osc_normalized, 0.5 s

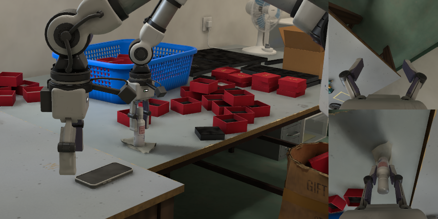R 567 -410 818, 0 0 -100, 75 66 0, 31. L 680 247 960, 0 0 -100, 0 100 0, 96. Camera 569 1085 1297, -5 -96 -28, -100 4 3

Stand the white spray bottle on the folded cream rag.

[0.001, -0.001, -0.006, 0.003, 0.004, 0.000, 0.04, 0.002, 0.000, -0.002, 0.000, 0.000, 0.000, -1.00]
